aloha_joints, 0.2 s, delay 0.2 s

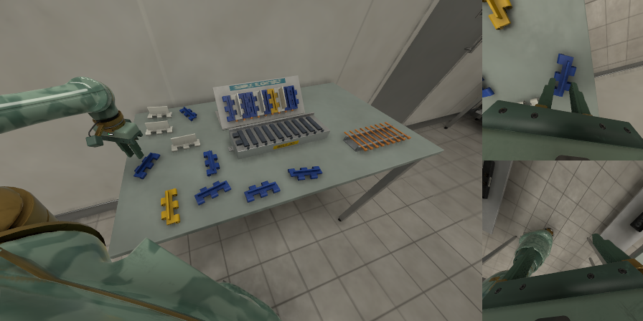R joints 124 85 -94 109 154 -140 80, 382 -458 1100, 1 0 -100, 0 -100 0, 110. L joints 85 100 -86 110 119 -97 54, 334 532 938, 0 0 -100, -25 97 0, 28. Torso joints 306. Base. Head 26 49. Camera 148 34 1339, 60 29 -75, 44 -90 0
[1.490, 1.746, -1.502, 1.921, 2.069, -1.686, 0.946, 0.26, 2.172, 1.478, -1.649, 1.903, 2.682, -2.448, 1.397, 1.00, 0.306, 0.000, 0.000, 0.000, 0.451, 0.848]

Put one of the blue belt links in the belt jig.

[1.473, 1.697, -1.523, 1.845, 2.041, -1.639, 0.906, 0.26, 2.172, 1.479, -1.649, 1.903, 2.682, -2.448, 1.397, 1.00, 0.306, 0.000, 0.000, 0.000, 0.451, 0.848]
